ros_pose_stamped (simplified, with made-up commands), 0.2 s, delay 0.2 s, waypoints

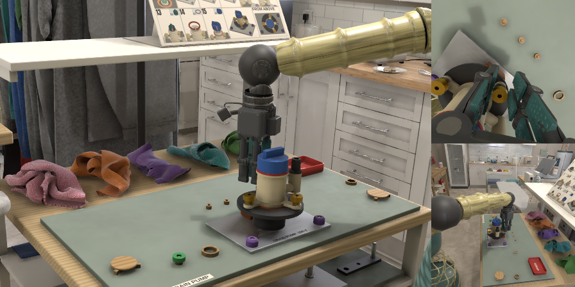R 678 -256 109, 0 0 -100, 25 -97 0, 26. Camera -42 660 533, 64 -71 -30, -73 -68 3
pose: {position: {x: 0.6778, y: -0.2561, z: 0.1093}, orientation: {x: 0.992, y: 0.128, z: -0.001, w: 0.002}}
gripper: {position: 0.0260}

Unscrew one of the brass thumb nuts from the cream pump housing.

pose: {position: {x: 0.6776, y: -0.2653, z: 0.1088}, orientation: {x: 0.985, y: -0.173, z: -0.001, w: 0.000}}
gripper: {position: 0.0308}
